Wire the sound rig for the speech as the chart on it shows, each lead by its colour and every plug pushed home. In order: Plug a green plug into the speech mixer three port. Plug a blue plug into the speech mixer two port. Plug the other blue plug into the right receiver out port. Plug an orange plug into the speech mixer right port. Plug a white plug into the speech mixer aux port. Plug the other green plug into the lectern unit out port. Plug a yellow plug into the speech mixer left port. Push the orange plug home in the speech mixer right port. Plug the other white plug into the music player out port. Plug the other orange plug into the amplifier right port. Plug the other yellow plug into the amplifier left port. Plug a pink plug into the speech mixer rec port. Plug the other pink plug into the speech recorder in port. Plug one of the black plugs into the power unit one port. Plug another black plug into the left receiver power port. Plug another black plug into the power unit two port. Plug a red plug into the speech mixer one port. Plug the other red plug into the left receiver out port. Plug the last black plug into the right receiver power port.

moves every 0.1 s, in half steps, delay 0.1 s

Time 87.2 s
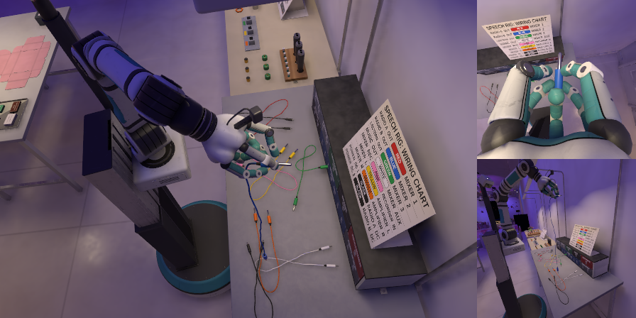C557 R496647340566575492433554448026t500475647i524492647m504517649r512483593l490496642e392632418

hold
R504498505
R513500510
R525504518500496500500
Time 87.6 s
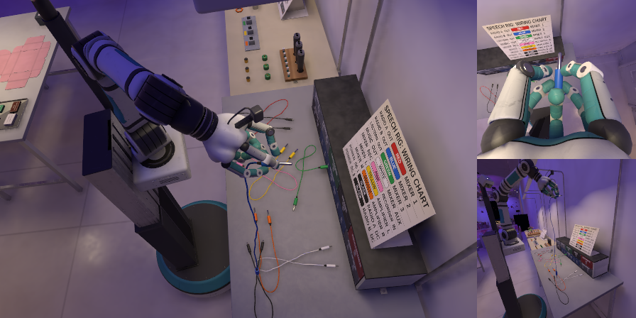C557 R498647341566575492434554448026t500475647i524492647m504517649r512483593l490496642e392632418

R537506526500490500500
R551504533500486500500
R559504536500484500500
R555506538502484499500
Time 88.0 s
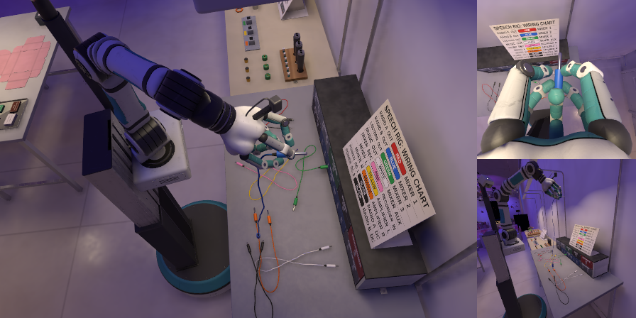C557 R508648348566575499439553442026t500475647i524492647m504517649r512483593l491496642e395632415

R546506533502486499500
R532504525
R520502518499496498500
R508500510
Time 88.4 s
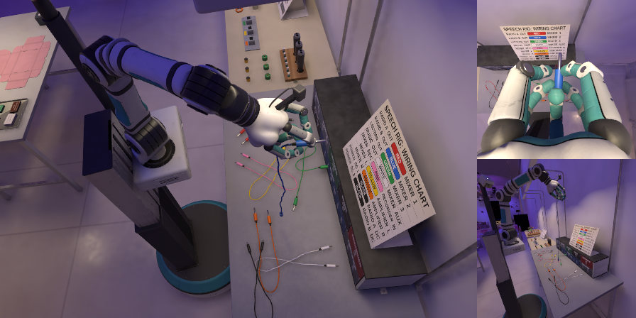C557 R516649354566575503443554438026t500475647i524492647m504517649r512483593l491496642e399633413

hold
R498498501
hold
hold
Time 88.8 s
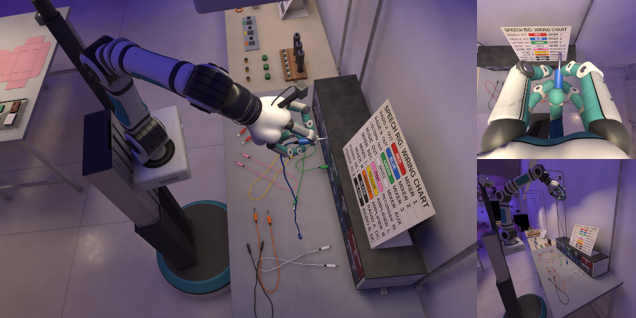C557 R517650354567574504443554438026t500475647i524492647m504517649r512483593l491496642e399633413

hold
R496498500
hold
hold
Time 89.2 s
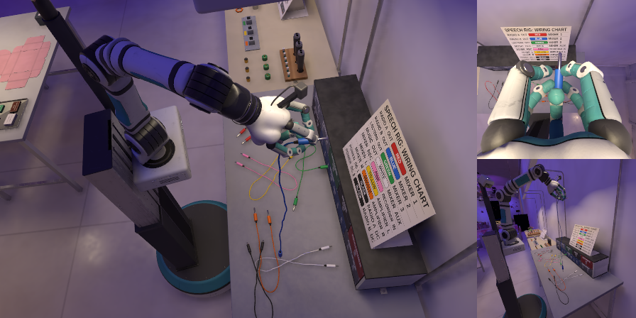C557 R516649354567574504443554438026t500475647i524492647m504517649r512483593l491496642e398633413

R498498501
hold
hold
hold
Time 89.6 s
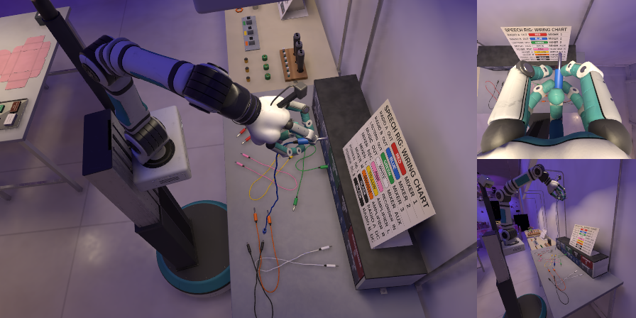C557 R516649354567574504443554438026t500475647i524492647m504517649r512483593l491496642e398633413

hold
hold
hold
hold
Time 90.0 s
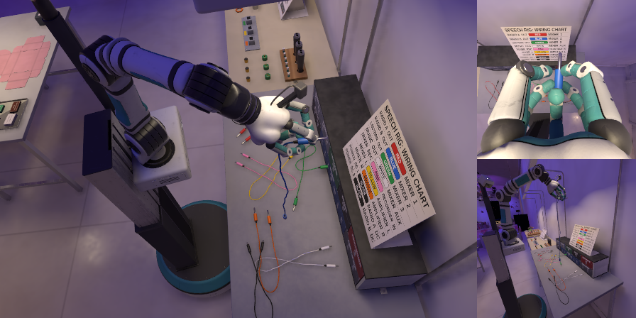C557 R516649354567574504443554438026t500475647i524492647m504517649r512483593l491496642e398633413

hold
hold
hold
hold
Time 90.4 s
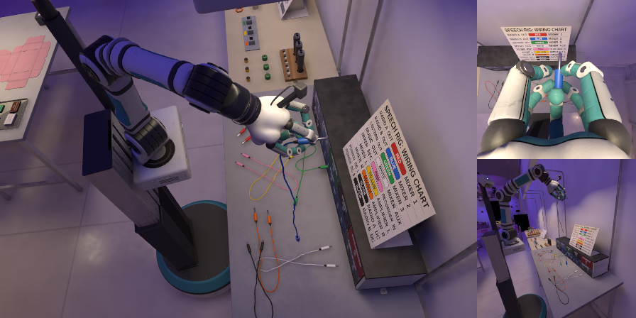C557 R516649354567574504443554438026t500475647i524492647m504517649r512483593l491496642e398633413

hold
hold
hold
hold
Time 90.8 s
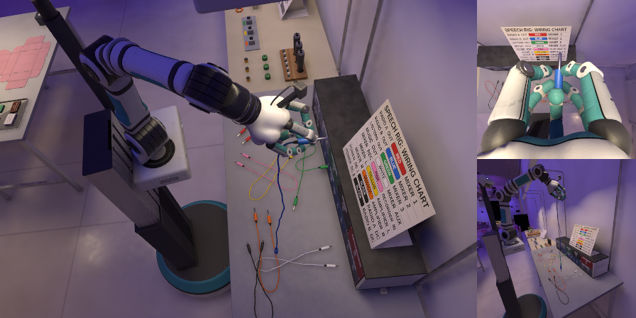C557 R516649354567574504443554438026t500475647i524492647m504517649r512483593l491496642e398633413

hold
hold
hold
hold
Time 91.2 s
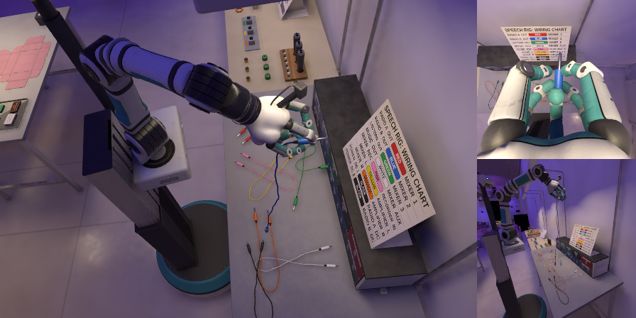C557 R516649354567574504443554438026t500475647i524492647m504517649r512483593l491496642e398633413

hold
hold
hold
hold
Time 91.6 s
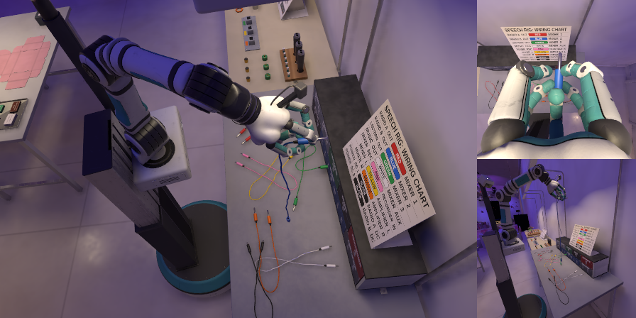C557 R516649354567574504443554438026t500475647i524492647m504517649r512483593l491496642e398633413

hold
hold
hold
hold
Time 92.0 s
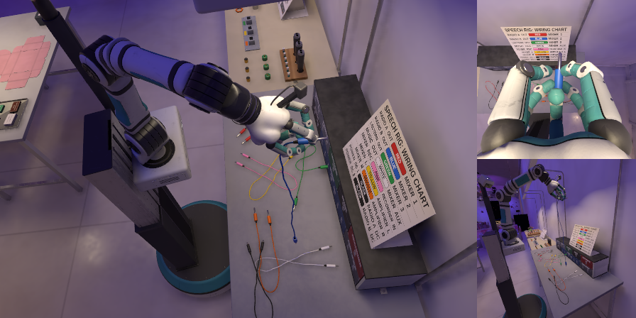C557 R516649354567574504443554438026t500475647i524492647m504517649r512483593l491496642e398633413

hold
hold
hold
hold
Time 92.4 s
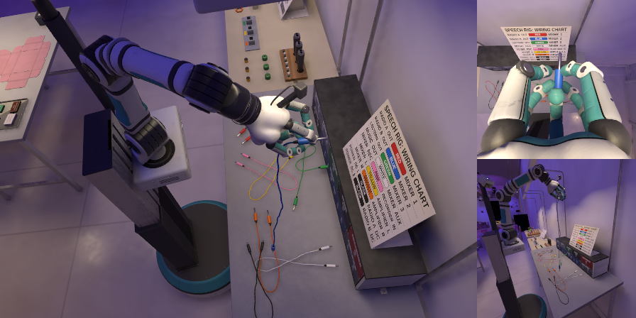C557 R516649354567574504443554438026t500475647i524492647m504517649r512483593l491496642e398633413

hold
hold
hold
hold
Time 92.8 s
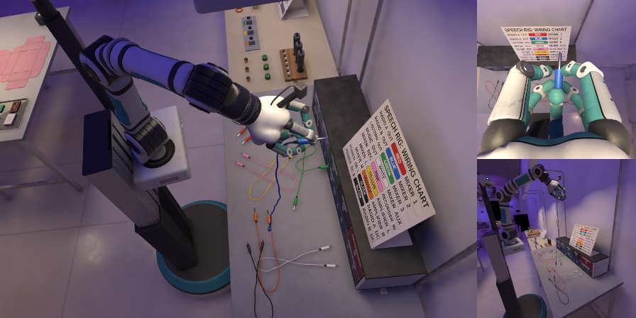C557 R516649354567574504443554438026t500475647i524492647m504517649r512483593l491496642e398633413

hold
hold
hold
hold
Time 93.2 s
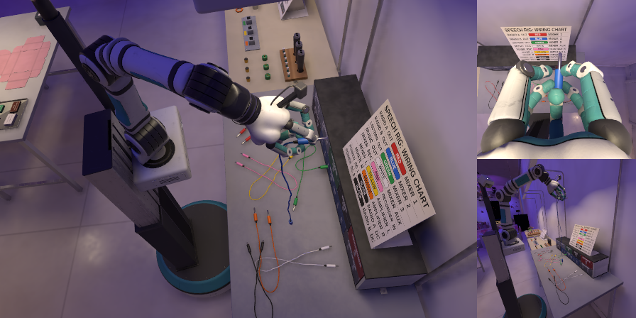C557 R516649354567574504443554438026t500475647i524492647m504517649r512483593l491496642e398633413

hold
hold
hold
hold
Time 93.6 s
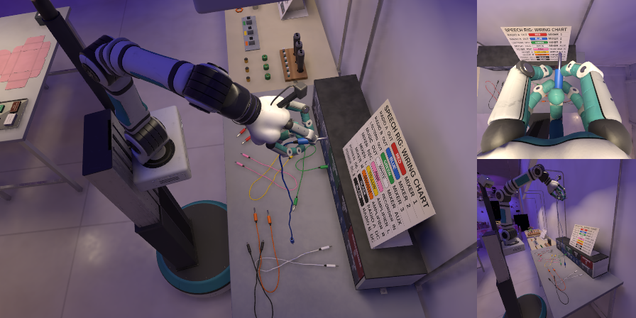C557 R516649354567574504443554438026t500475647i524492647m504517649r512483593l491496642e398633413

hold
hold
hold
R500512506502500504500
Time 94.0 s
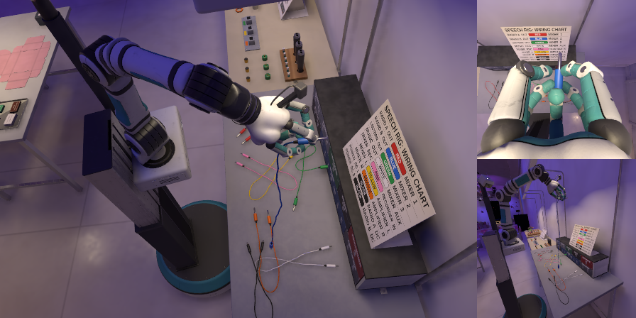C557 R516649354567574504443554438026t500475647i524492647m504517649r512483593l491496642e398633413

R503532512505498507500
R505558522508496510500
R506580530509498511500
R509592537509500511500
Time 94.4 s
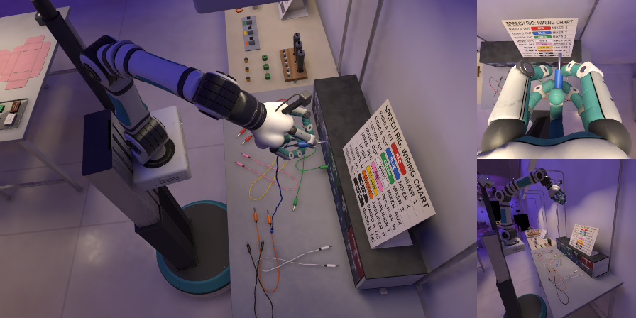C557 R518662359561578509441553440026t500475647i524492647m504517649r512483593l491496642e399633413

R511596541509500511500
R510598544508504510500
R507598547508506508500
R501594549504506505500
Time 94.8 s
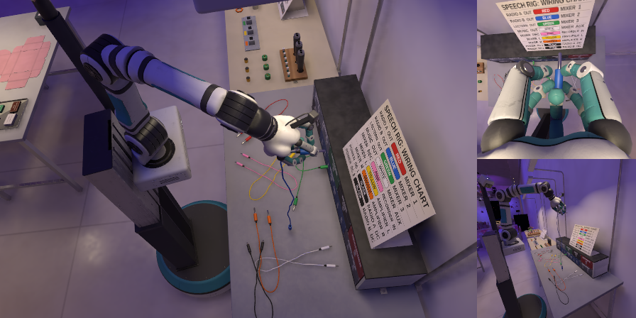C557 R520684369556582512435552445026t500475647i524492647m504517649r512483593l491496642e398632414

R499592548502508504500
R496590554501508502500
R496588558500506500500
R496588558498506501500
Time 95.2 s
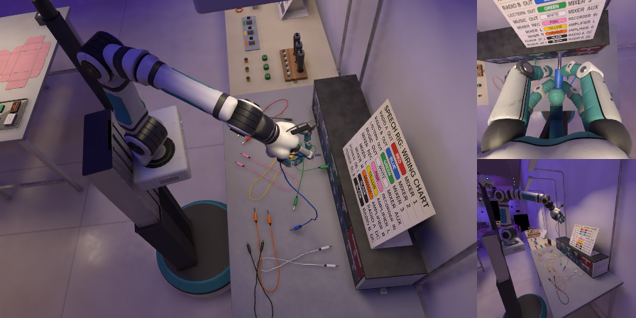C557 R520705381555583510432552448026t500475647i524492647m504517649r512483593l491496642e395632417

R496588558498506501500
R497588560498504501500
R498590562498502501500
R498590562497502499500
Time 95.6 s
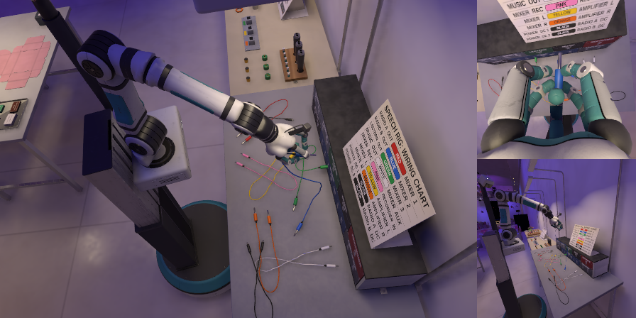C557 R520725394555583507429550450026t500475647i524492647m504517649r512483593l491496642e396632417

R496590562497502499500
R497588560496500500500
R499590559496498502500
R501586558498498501500
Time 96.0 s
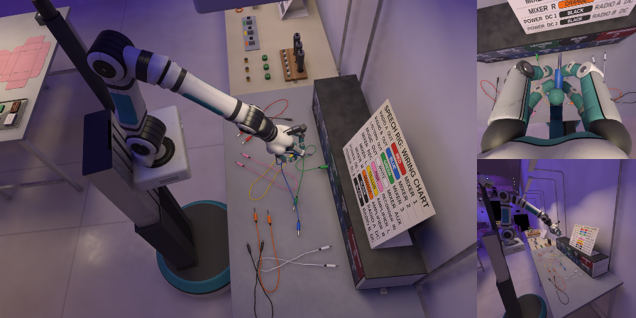C557 R520745408554584504429548449026t500475647i524492647m504517649r512483593l491496642e404633417

R500582556497498499500
R495572550497498499500
R494558542497498499500
R493540531497498499500
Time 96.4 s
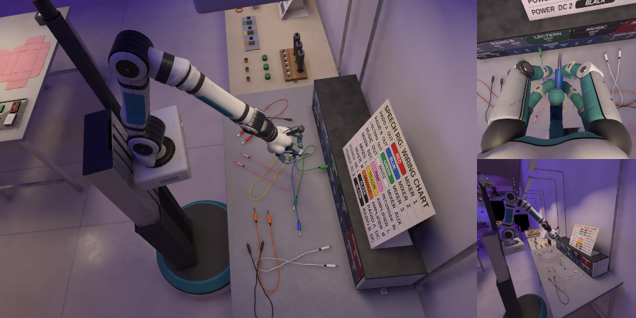C557 R520762419555584502430547447026t500475647i524492647m504517649r512483593l491496642e415636419

R496524521
R498518516499498498500
R498518516498498501500
R499514513
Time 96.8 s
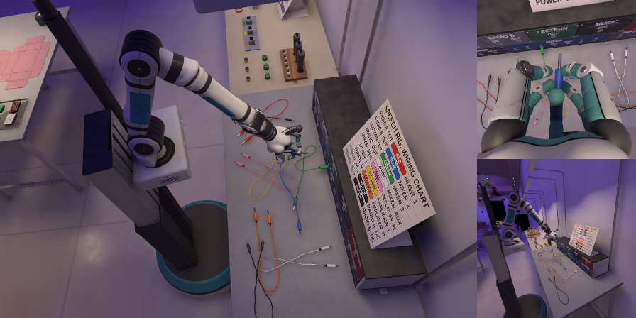C557 R519768424555584502431546445026t500475647i524492647m504517649r512483593l491496642e420637420

R500506504
hold
R497496499
hold
